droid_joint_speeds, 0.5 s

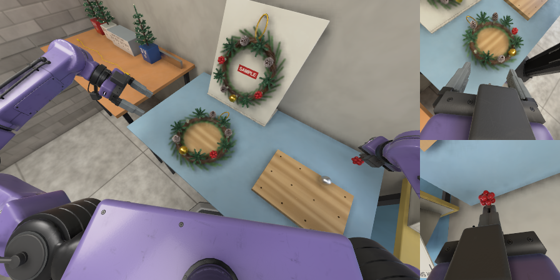R joints 131 116 58 133 -94 -110 -79, 398 -512 125, 40 -40 -82, 74 67 3, 4. L joints 114 82 74 102 -14 -96 -40, 462 297 206, 2 -71 -71, -100 -3 0, 84. Torso joints 633. Base. Camera 117 9 573, 51 7 -86, 13 -99 0

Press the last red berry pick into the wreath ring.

[-0.04, -0.45, 0.15, -0.07, 0.95, -0.21, 0.80, 0.98, 0.01, 0.00, 0.00, 0.03, -0.01, 0.02, 0.02, 0.10, 0.000, 0.000, 0.000, 0.000]
